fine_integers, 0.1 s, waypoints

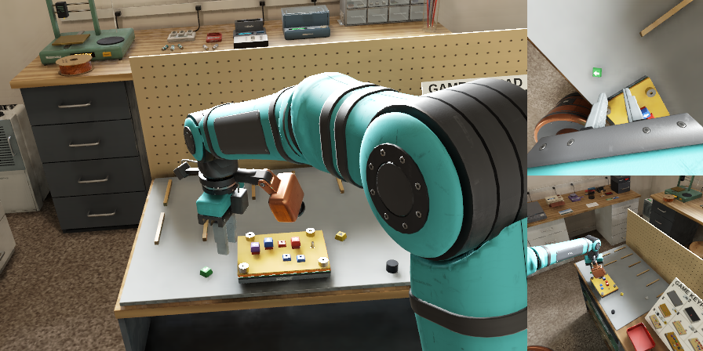R 772 34 810, 0 0 -100, 72 -69 0, 29. Base. Camera -30 287 1412, 81 -34 -49, -42 -91 -6
77201,3409,80985,28867,12284,2,2903,0,0,0

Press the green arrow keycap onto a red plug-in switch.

77725,8123,79485,30271,8327,62,2903,-44,-33,3
